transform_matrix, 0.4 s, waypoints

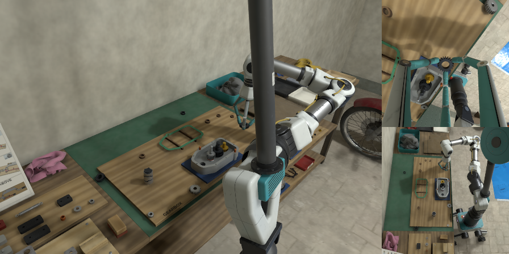R 319 -426 133, -1 0 -100, -99 15 1, 37, tips 0 -24 198, 22 13 199, -22 13 199. Base. Camera -138 632 872, 48 -67 -56, -80 -60 3
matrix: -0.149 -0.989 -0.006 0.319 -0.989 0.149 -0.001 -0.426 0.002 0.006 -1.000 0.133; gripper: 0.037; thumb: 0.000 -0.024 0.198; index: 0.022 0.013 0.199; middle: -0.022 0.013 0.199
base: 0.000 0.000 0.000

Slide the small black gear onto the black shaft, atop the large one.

matrix: -0.144 -0.989 -0.011 0.355 -0.990 0.144 0.007 -0.267 -0.005 0.012 -1.000 0.138; gripper: 0.023; thumb: 0.000 -0.008 0.193; index: -0.005 0.000 0.189; middle: 0.004 -0.001 0.190
